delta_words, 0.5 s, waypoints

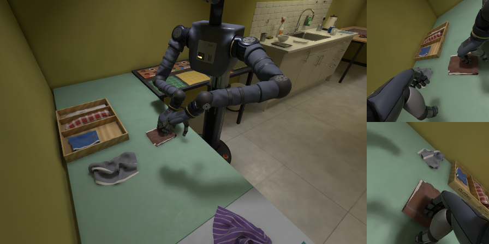R -83 713 839, 5 100 3, -82 5 -57, 43, tips 15 -2 124, 21 56 126, 4 56 125, -12 56 122, -32 90 109. L -24 549 632, -7 100 -5, 98 6 -21, 60, tips 15 -9 124, 21 -84 125, 4 -85 125, -12 -85 122, -27 -87 109. Base. Camera 732, 1 61 79, 100 -2 0

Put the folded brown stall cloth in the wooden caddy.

R down 4 near 1 open 1t500499500i500500500m500500501r500500500l500501500 L right 0 open 1t500500500i500501500m500500500r500500500l500499500 B500500500
